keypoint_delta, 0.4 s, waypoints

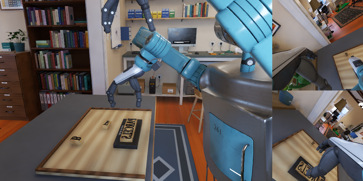R -40 246 650, 0 100 0, -99 0 11, 72, tips 15 3 124, 21 90 126, 4 90 125. L -15 -3 536, 0 100 0, 96 0 28, 96, tips 15 12 123, 21 -106 124, 4 -106 125. Base. Camera 1280, 0 29 96, 100 1 0

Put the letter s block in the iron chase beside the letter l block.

done
